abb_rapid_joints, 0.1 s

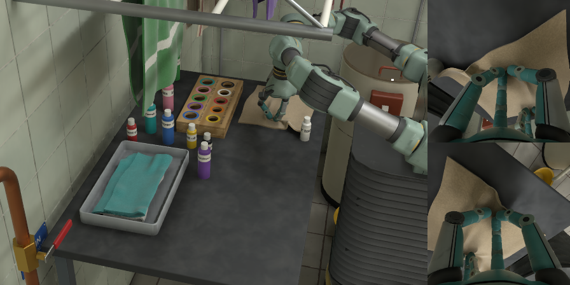R joints 101 38 -85 96 -124 124 15, 512 -196 14, 1 1 -100, -100 -1 -1, 9, tips 0 -24 144, 6 0 143, -7 -2 143. L joints 113 5 -105 78 -94 99 38, 509 -35 18, 0 -1 -100, 100 0 0, 11, tips 0 25 142, 3 6 146, -7 4 148. Torso joints 54. Base. Camera 341 1556 1027, 19 -80 -57, -97 -25 3
T_ROB_R: MoveAbsJ [100.8,37.5,-85.5,95.5,-123.9,123.6,15.4], vmax, fine, tool0;
T_ROB_R: g_MoveTo 8.8;
T_ROB_R: Set_thumb [0.0,-23.6,144.1];
T_ROB_R: Set_index [6.2,-0.3,143.1];
T_ROB_R: Set_middle [-7.2,-1.5,143.5];
T_ROB_L: MoveAbsJ [113.4,4.6,-105.2,77.8,-94.5,98.9,38.3], vmax, fine, tool0;
T_ROB_L: g_MoveTo 11.2;
T_ROB_L: Set_thumb [0.0,25.4,142.4];
T_ROB_L: Set_index [3.4,6.2,145.9];
T_ROB_L: Set_middle [-7.1,4.5,147.6];
Set_torso [54.0];
Set_base [0.0,0.0,0.0];

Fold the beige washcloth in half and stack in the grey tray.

T_ROB_R: MoveAbsJ [100.4,37.8,-85.9,95.2,-123.9,123.6,15.0], vmax, fine, tool0;
T_ROB_R: g_MoveTo 16.6;
T_ROB_R: Set_thumb [0.0,-5.6,136.1];
T_ROB_R: Set_index [-20.8,-11.3,124.1];
T_ROB_R: Set_middle [20.8,-12.5,123.5];
T_ROB_L: MoveAbsJ [113.1,4.9,-105.8,77.7,-94.9,98.9,38.0], vmax, fine, tool0;
T_ROB_L: g_MoveTo 29.1;
T_ROB_L: Set_thumb [0.0,25.4,143.4];
T_ROB_L: Set_index [-18.6,11.2,131.9];
T_ROB_L: Set_middle [18.9,11.5,131.6];
Set_base [-0.2,0.1,0.0];
